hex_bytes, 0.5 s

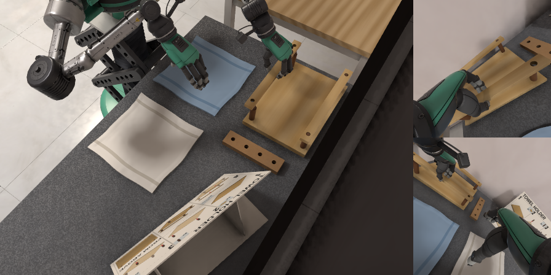R -54 865 740, 0 100 0, 82 0 -57, 96, tips 15 -12 123, 21 106 124, 4 106 125, -13 107 122, -28 104 102. L 219 956 822, 2 100 -1, -82 2 57, 24, tips 16 -28 124, 23 -66 125, 7 -67 125, -10 -43 56, -22 -42 51. Base. Camera 1077, 0 86 51, 100 0 0

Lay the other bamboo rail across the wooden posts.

8008008008008008000008008008008008008008008008008008008008008008008077B680A800800800E88800800800800800800800800800800800800800800800800800800
